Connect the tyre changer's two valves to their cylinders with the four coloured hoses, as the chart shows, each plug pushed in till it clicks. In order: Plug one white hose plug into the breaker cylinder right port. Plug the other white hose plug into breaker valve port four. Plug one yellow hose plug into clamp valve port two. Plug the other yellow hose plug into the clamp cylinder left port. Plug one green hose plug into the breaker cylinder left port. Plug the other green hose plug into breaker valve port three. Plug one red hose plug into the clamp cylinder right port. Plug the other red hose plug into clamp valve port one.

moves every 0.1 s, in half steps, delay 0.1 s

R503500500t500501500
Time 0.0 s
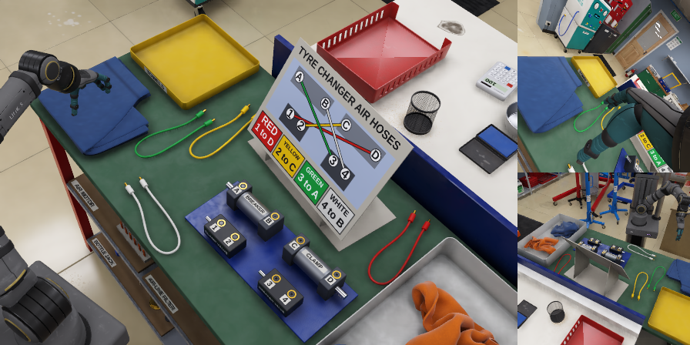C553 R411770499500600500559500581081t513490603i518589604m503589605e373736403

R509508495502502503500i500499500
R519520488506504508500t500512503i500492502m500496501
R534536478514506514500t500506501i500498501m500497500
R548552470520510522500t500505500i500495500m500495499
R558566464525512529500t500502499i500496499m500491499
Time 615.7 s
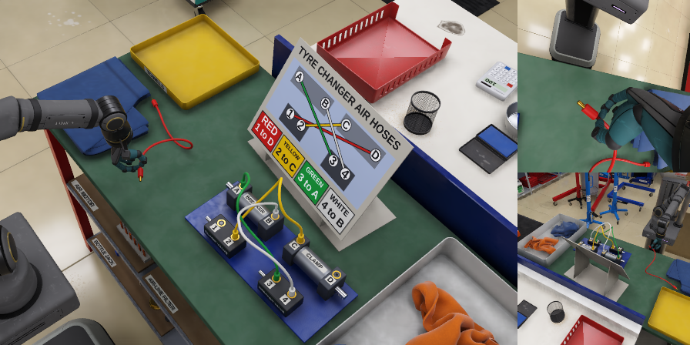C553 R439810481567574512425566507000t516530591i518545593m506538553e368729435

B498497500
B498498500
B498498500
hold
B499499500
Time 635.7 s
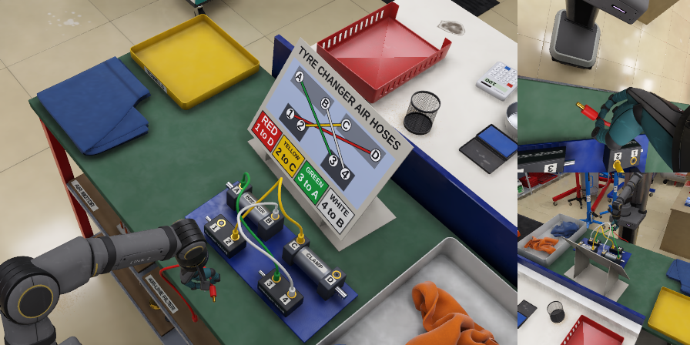C553 R488810401567574512425566507000t516530591i518545593m506538553e417729355

hold
hold
hold
hold
hold
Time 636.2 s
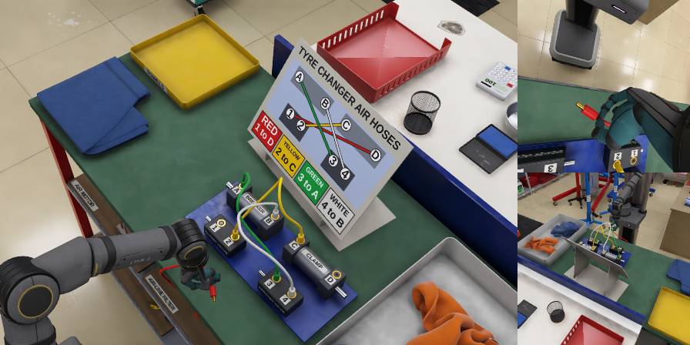C553 R488810401567574512425566507000t516530591i518545593m506538553e417729355

hold
hold
hold
hold
hold
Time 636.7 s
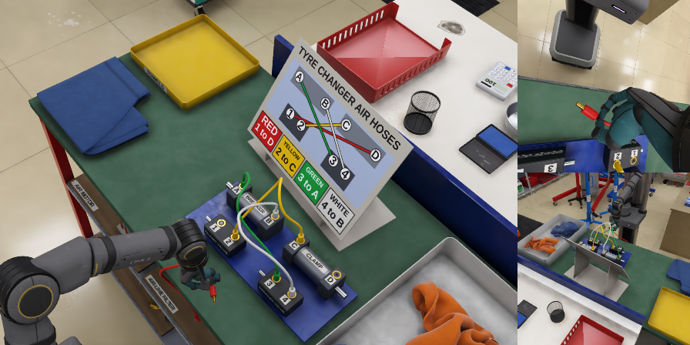C553 R488810401567574512425566507000t516530591i518545593m506538553e417729355

hold
hold
hold
hold
hold
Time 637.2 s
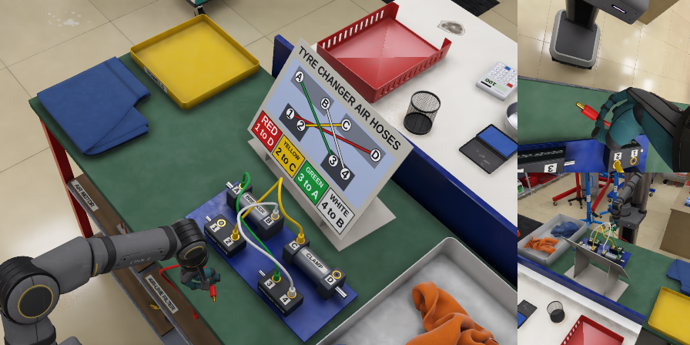C553 R488810401567574512425566507000t516530591i518545593m506538553e417729355

hold
hold
hold
hold
hold
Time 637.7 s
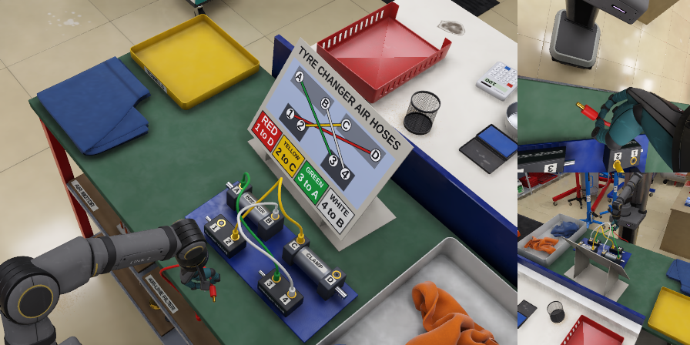C553 R488810401567574512425566507000t516530591i518545593m506538553e417729355

hold
hold
hold
hold
hold
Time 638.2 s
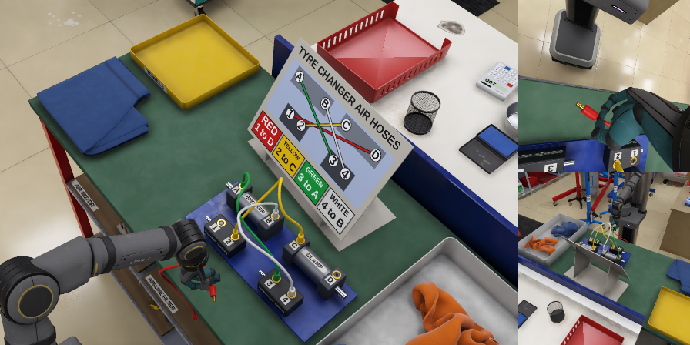C553 R488810401567574512425566507000t516530591i518545593m506538553e417729355

hold
hold
hold
hold
hold
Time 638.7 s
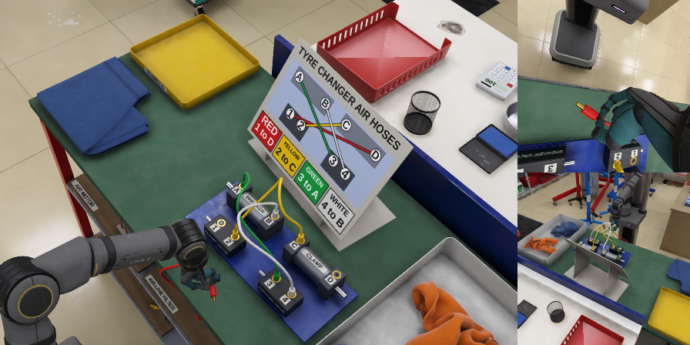C553 R488810401567574512425566507000t516530591i518545593m506538553e417729355

hold
hold
hold
hold
hold
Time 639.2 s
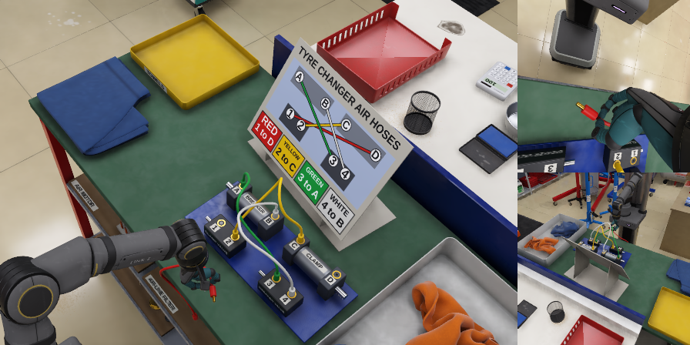C553 R488810401567574512425566507000t516530591i518545593m506538553e417729355

hold
hold
hold
hold
hold
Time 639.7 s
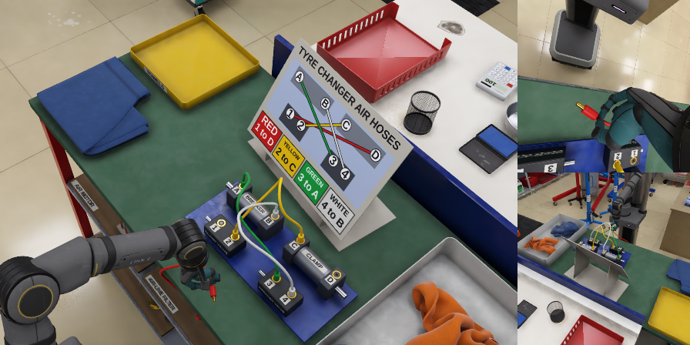C553 R488810401567574512425566507000t516530591i518545593m506538553e417729355

hold
hold
hold
hold
hold
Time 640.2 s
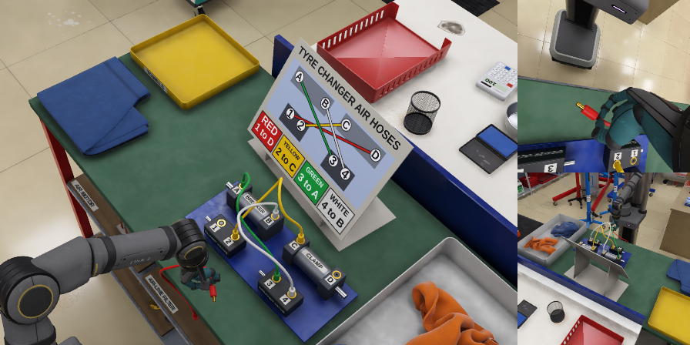C553 R488810401567574512425566507000t516530591i518545593m506538553e417729355

hold
hold
hold
hold
hold
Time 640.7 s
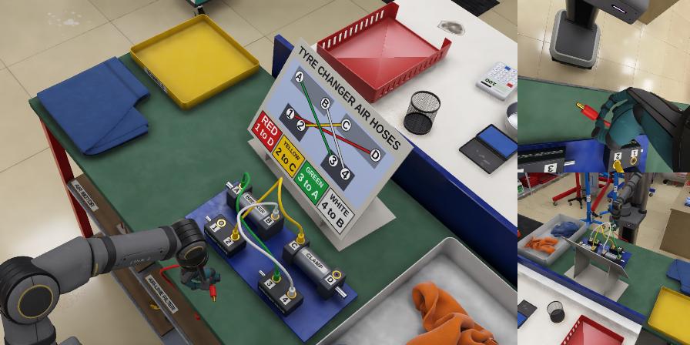C553 R488810401567574512425566507000t516530591i518545593m506538553e417729355

hold
hold
hold
hold
hold
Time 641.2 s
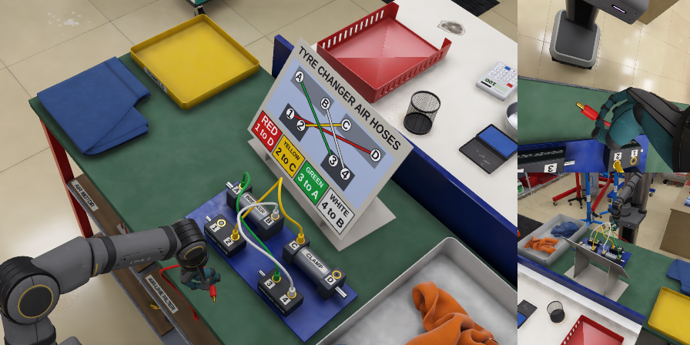C553 R488810401567574512425566507000t516530591i518545593m506538553e417729355

hold
hold
hold
R505500496500506497500
R508500494502512493500
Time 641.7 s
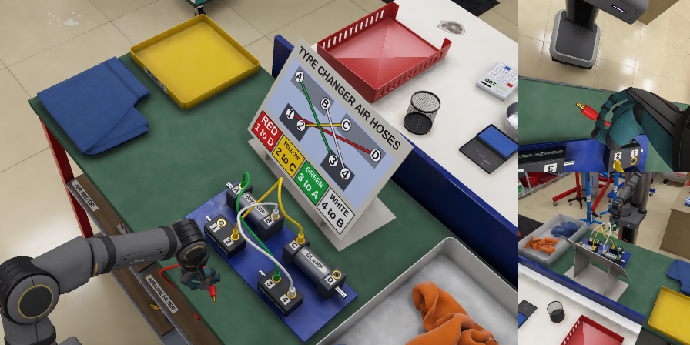C553 R488810401567574512425566507000t516530591i518545593m506538553e417729355

R513498490503520488500
R517498489505528483500
R519498488505532481500
R519498485505534478500
R520498484505536478500
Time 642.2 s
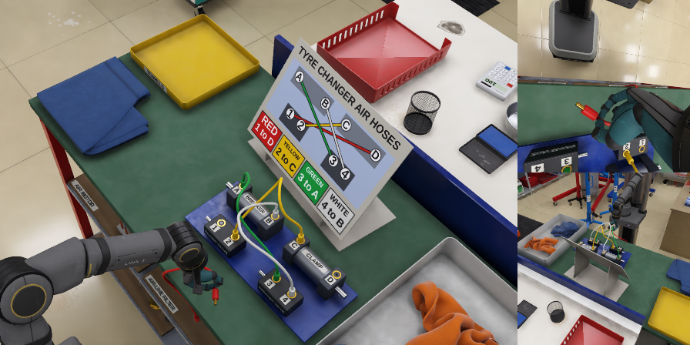C553 R490810399574567503434572519000t516530591i518545593m506538553e414729355

R520500484505536478500
R523498484505536478500
R524498486505536478500
R526498485508534478500
R526498485511534476500
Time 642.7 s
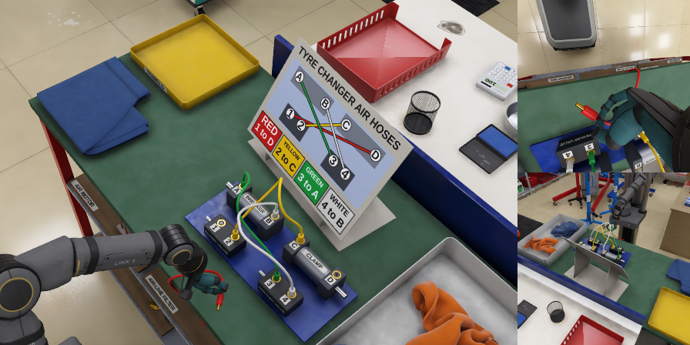C553 R495809395582556486452580536000t516530591i518545593m506538553e408731358

R525498483514532476500
R525498483516532475500
R525496483517530476500
R526496485519530475500
R528496483520528477500
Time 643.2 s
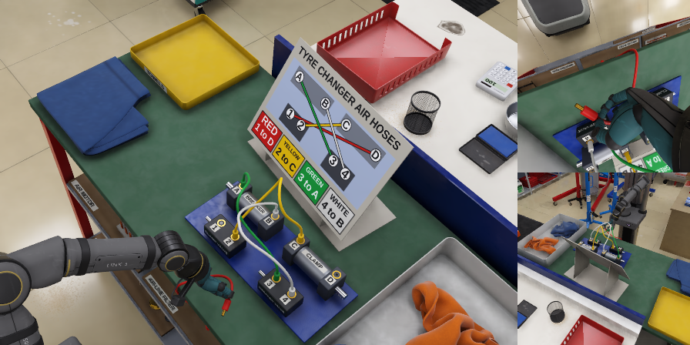C553 R499808392585544472474582552000t516530591i518545592m506538553e403736361

R528496483523526477500
R529494482525524477500
R528494480529522479500
R529492479529520479500
R529494479531520481500
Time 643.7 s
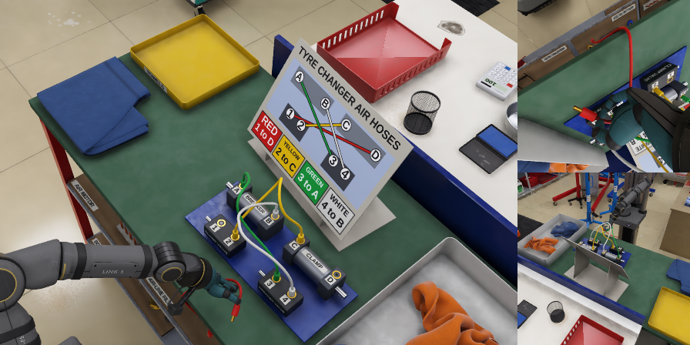C553 R505807389586536464496574567000t516530592i518545592m506538553e400738363

R531492481531520478500
R531494481532520480500
R532492482534516481500
R533492484536514484500
R536492484538510487500
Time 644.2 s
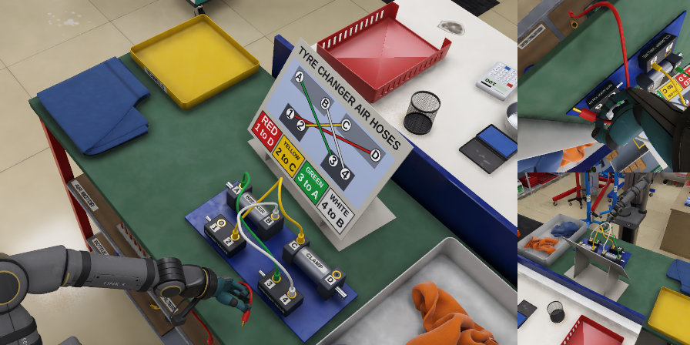C553 R510806385586533461515557581000t516530592i518545592m506538553e402736362

R536492484540508489500
R537490486541506491500e594442418
R536488487539506492500
R537486489542502495500
R535486490542500498500
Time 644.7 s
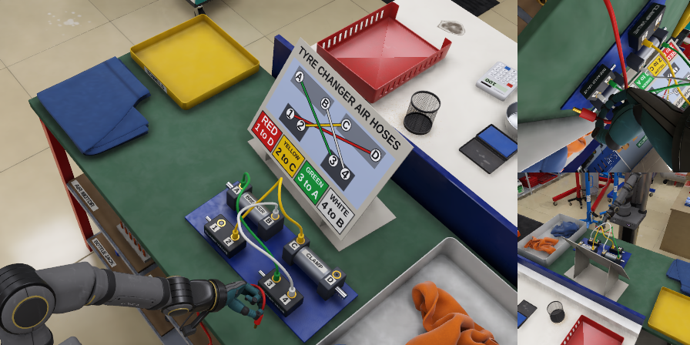C553 R517805382586537465523534591000t516530592i518545592m506538553e417726350

R538484490543498499500
R538484493543496499500
R543484497537490501500
R546484500530484502500e532504498
R549484504521480501500
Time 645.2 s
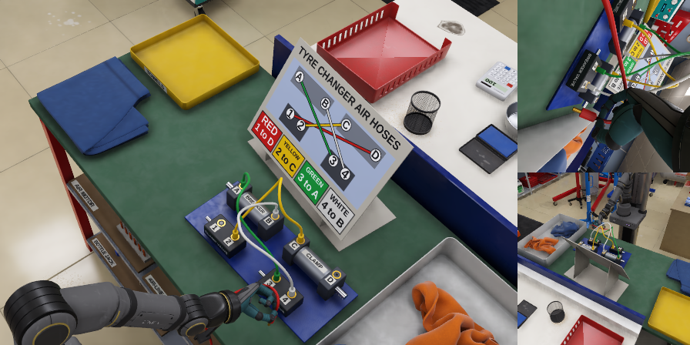C553 R526802381587544480519506598000t516530592i518545592m506538553e429723341

R550486509516478500500e529512523
R551486513513476500500
R552488517511476501500e533520535
R550488522511478501500
R548488526510478503500e530528545
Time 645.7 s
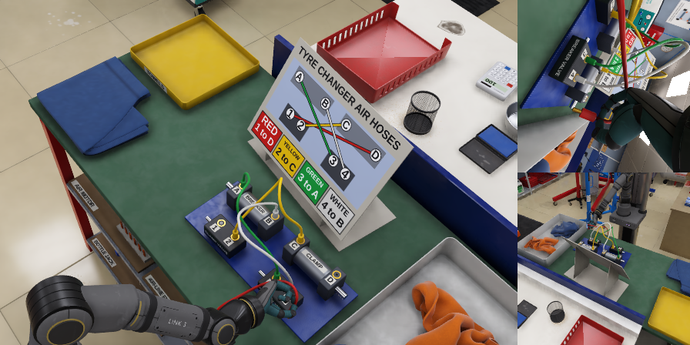C553 R534799384589545496506498600000t516530592i518545592m506538553e433725344

R546488530508480504500
R545488531507480502500e530534548
R540490527507484502500
R531492524504486502500e521528537
hold
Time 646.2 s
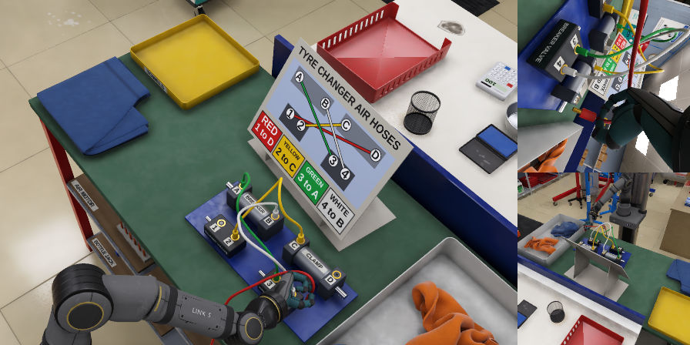C553 R543797391588546510492492599000t516530592i518545592m506538553e440732354

R511498507
hold
hold
hold
hold
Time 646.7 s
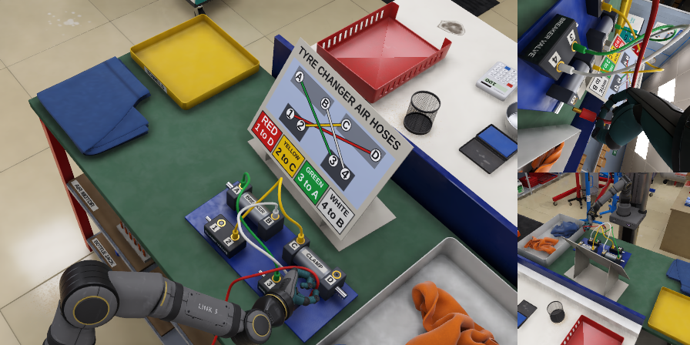C553 R545797392588547512490492599000t516530592i518545592m506538553e441733356

hold
R500498500501500502500
hold
hold
R502500499
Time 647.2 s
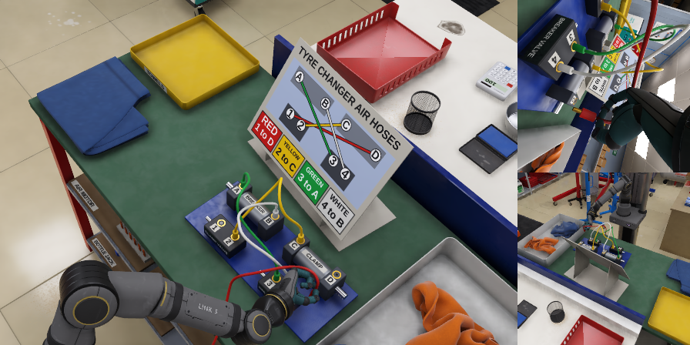C553 R545796392587547513490492599000t516530592i518545592m506538553e441733355

hold
R504500502
R508498507502498499500
R513496513503496498500e505516519
R519496521506494498500e509526531
R525496529508492497500e514536540
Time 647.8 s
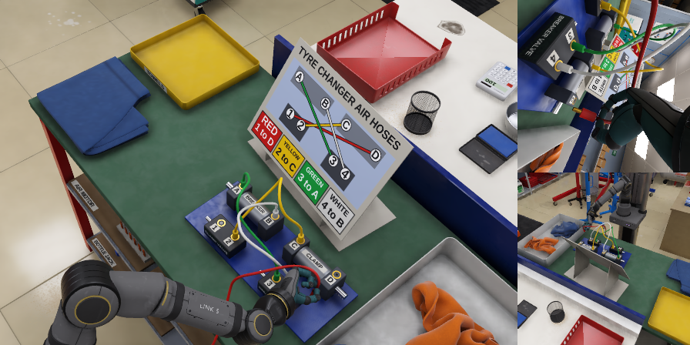C553 R545796392587547514489491599000t516530592i518545592m506538553e442734356

R529498530508492497500e519544544
R532498534508490497500e521548542
R532498534508490497500e522550541
R532498534508490497500e523552538
R530500535508490497500e523554535
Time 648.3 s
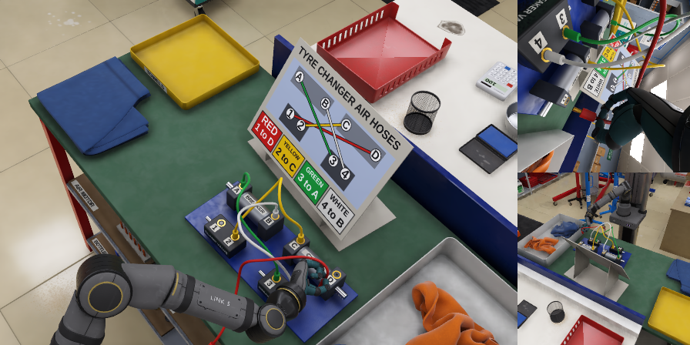C553 R551796399587544521483486598000t516530592i518545592m506538553e446744366

R530502535508492494500e522556534
R527504535508492494500e519556531
R527506535506492495500e520556528
R526508536506492495500
R523510535506494495500
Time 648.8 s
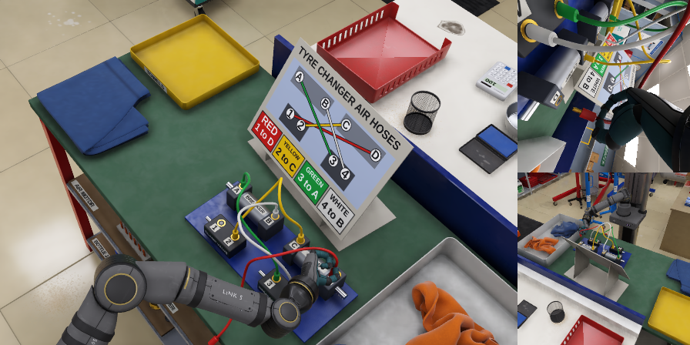C553 R556796406587540528478483596000t516530592i518545592m506538553e449752371

R519510531
R513508523505496496500
R508504514
hold
hold
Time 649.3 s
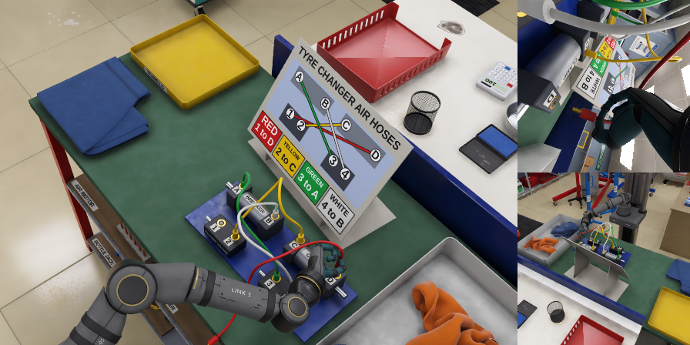C553 R560798412587537532473480594000t516530592i518545592m506538553e453759372

hold
R502502499500502497500
R501504502503502495500
R501510502507502489500
R502514503509502485500
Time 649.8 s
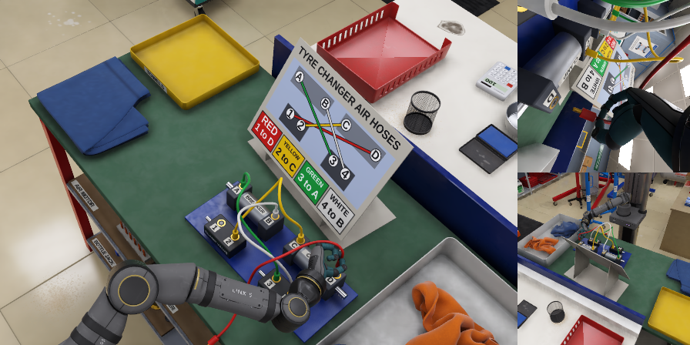C553 R560798412588536532474480594000t516530592i518545592m506538553e453759372

R502520503510502484500
R503524500510502484500
R502522499507502487500
R500520497505502491500
hold
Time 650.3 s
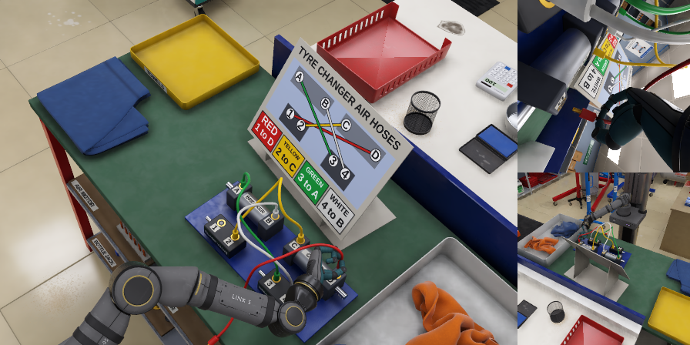C553 R561801412591525533472477593000t516530592i518545592m506538553e454763373

R500506497502500496500
R500502497
hold
Ri499493496
hold
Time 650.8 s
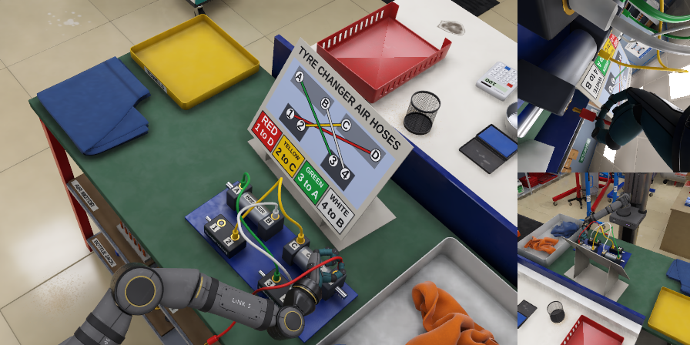C553 R560803412592522533472477593000t516530592i518545592m506538553e454764374

hold
hold
hold
hold
R499498498500500503500
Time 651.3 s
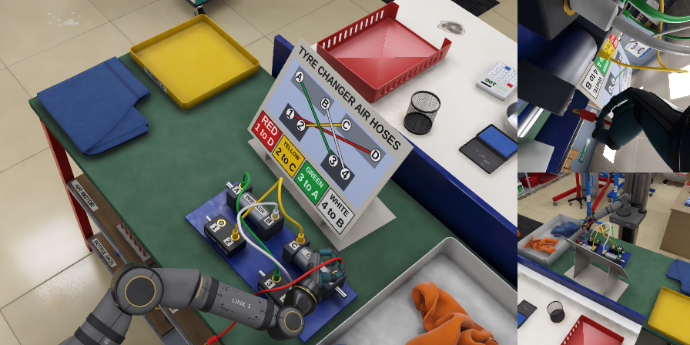C553 R560803412592522533472477593000t515530592i517545592m506538553e454764374

R499498498498500507500
R498500497495498509500
R498500497491498512500
R496500495491498515500
R498498497491498515500
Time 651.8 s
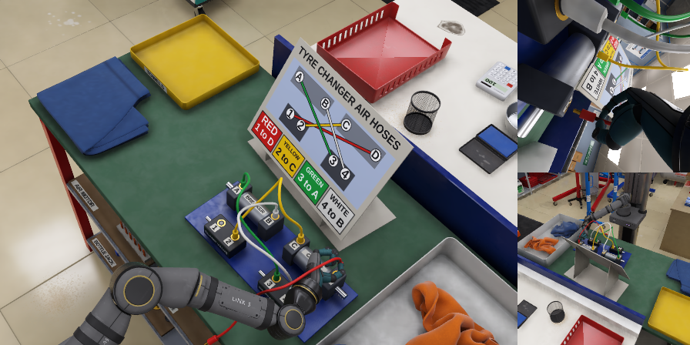C553 R560803412590527533472478594000t515530592i517545592m506538553e454763374

R499498496493498513500
R499498496493500511500
hold
hold
hold
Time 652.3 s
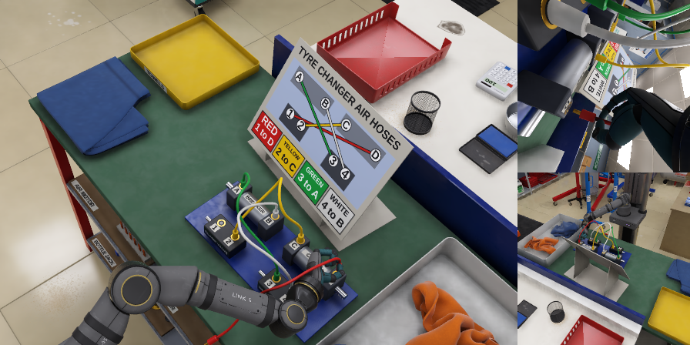C553 R559803411588535532473480594000t515530592i517545592m506538553e453762373

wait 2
R499502498
R498504497
R496506498
R496506498
R497506500
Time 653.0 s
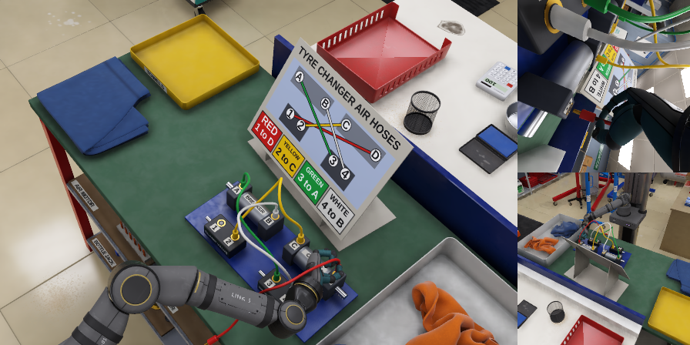C553 R559804411588535532474480594000t515530592i517545592m506538553e453762373

R500508500
R500508500
R502508499
R502506499
R502506499
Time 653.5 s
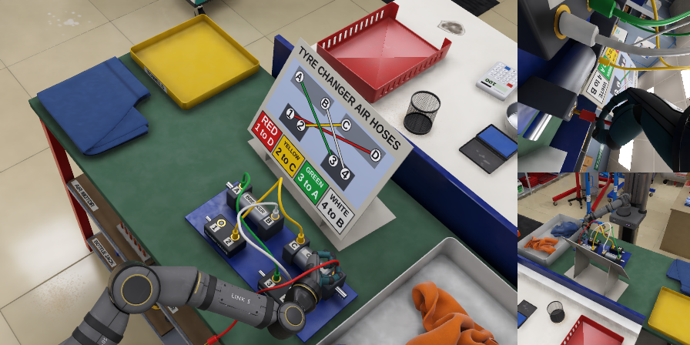C553 R559806411588536532474480594000t515530592i517545592m506538553e453762374

hold
hold
hold
R500502500
R500502500498500501500
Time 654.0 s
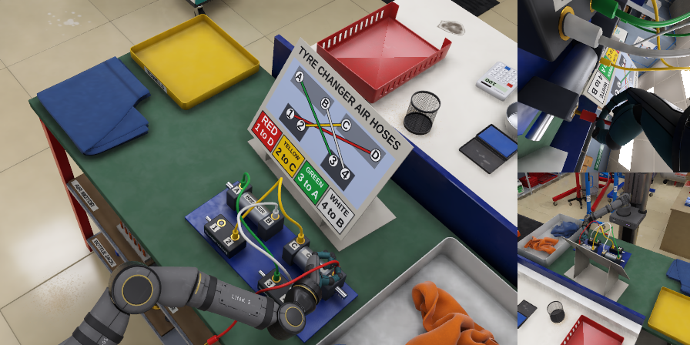C553 R559806411588535532473480594000t515530592i517545592m506538553e454763374

R503504500498498504500
R504506499
R507506499499500506500
R506508501499500506500
R506510501497500505500
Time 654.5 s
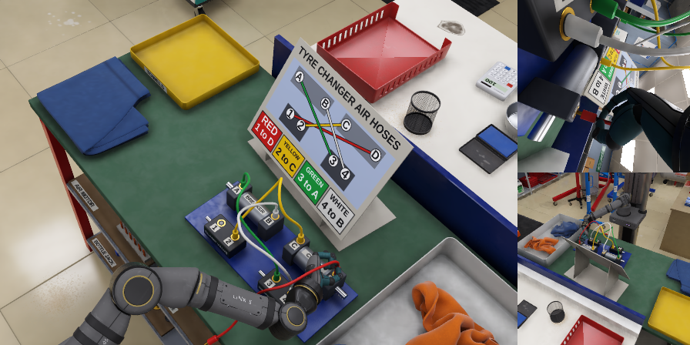C553 R559807411587538532473480594000t515530592i517545592m506538553e454763373

R506512501497500505500
R504510499
R504510499
R502512499
R503512500
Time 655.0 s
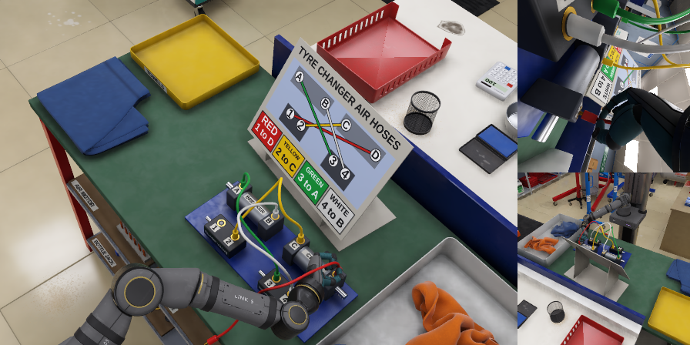C553 R560808411586540532474481595000t515530591i517545592m506538553e455764373

R500514500
R503514500
R503514500t502508496
R503514500
hold
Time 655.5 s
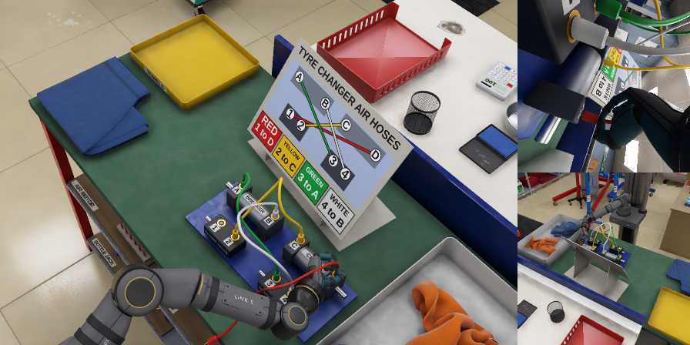C553 R559809411586540532474481595000t514531591i517545592m506538553e455764373

hold
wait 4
R503508500
R503510500
hold
R502512499
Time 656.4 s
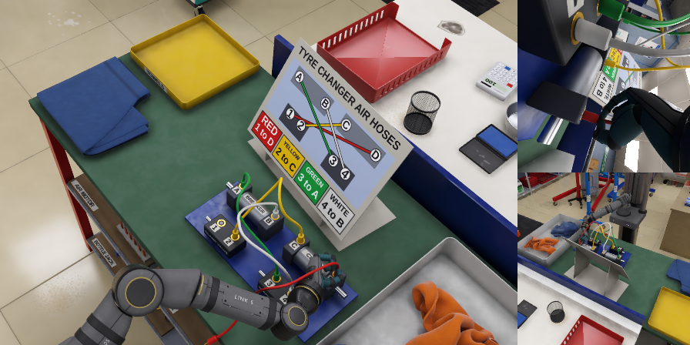C553 R559809411586540532474481595000t514531591i517545592m506538553e455764373

hold
R503512500
hold
hold
hold
R503512500
hold
R503514500
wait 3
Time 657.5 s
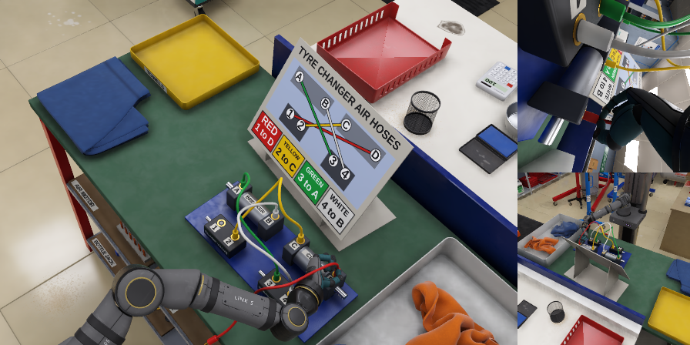C553 R559810411586540532474481595000t513531591i517545592m506538553e455765373

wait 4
R503510500
R503506500
R502502499
R502500499
R500498497
R500496497
hold
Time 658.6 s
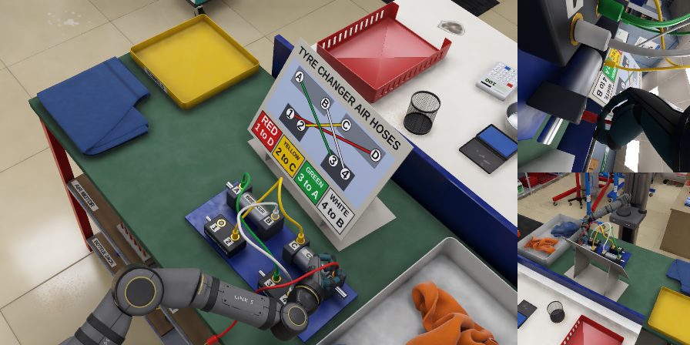C553 R559809411586540532474481595000t514531591i517545592m506538553e455764373

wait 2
Rt502506497i500494497
Rt502504498i500495498m500500501
Rm500500502
hold
Rt502505498
Rm500499501
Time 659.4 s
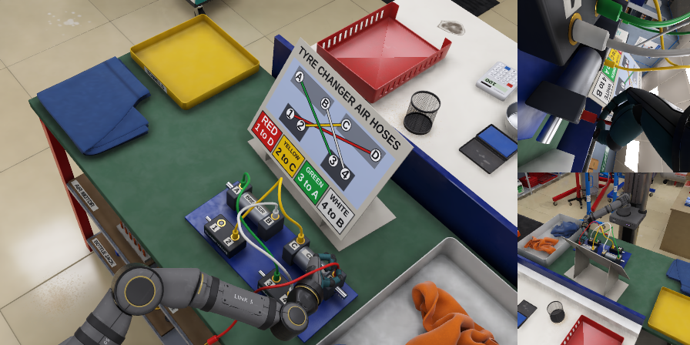C553 R559809411586540532474481595000t513530592i516545592m506538555e455764373

hold
Rt502505497
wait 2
Rt502506497
hold
R500498500m500501499
R500496500
R502494499
R502494499
R502494499
R502492499i501495497
Rt502507496i501494496m500500499
